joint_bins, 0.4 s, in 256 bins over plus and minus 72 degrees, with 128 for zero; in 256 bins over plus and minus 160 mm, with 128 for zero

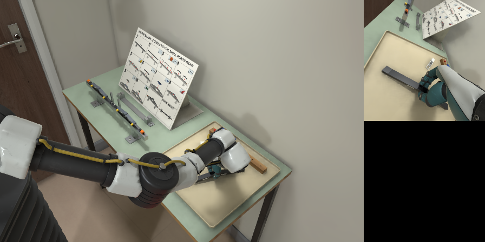R joints -2 62 54 103 -52 -68, 316 -650 30, 0 -1 -100, 95 30 0, 12, tips 15 32 124, 24 59 125, 6 60 125, -10 40 64, -21 39 57. Torso joints 451. Base. Camera -365 -561 916, 73 3 -68, 4 -100 0

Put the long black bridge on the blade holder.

124 131 132 130 129 131 0 128 128 128 128 127 128 128 127 128 128 128 125 128 128 127 128 128 128 128
